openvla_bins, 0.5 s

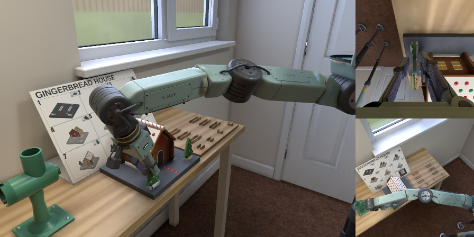R -78 136 696, 26 67 70, -81 -23 53, 26. Base. Camera 475, 0 -92 -38

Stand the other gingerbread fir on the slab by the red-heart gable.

164 89 73 128 128 128 55 128 128 128
